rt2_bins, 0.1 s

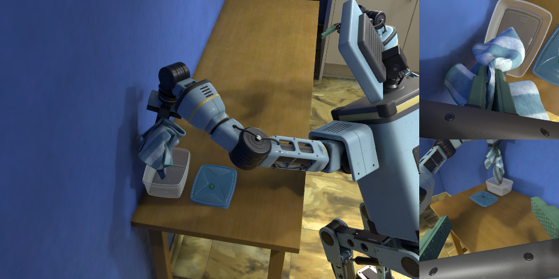R 466 -55 337, -6 98 -17, 98 9 18, 110. L 487 680 266, 17 23 -96, -61 -74 -29, 9. Camera -564 1150 1219, 63 -40 -66, -54 -84 -2

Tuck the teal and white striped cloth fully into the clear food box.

0 128 128 128 128 128 128 0 128 128 128 128 128 128 243
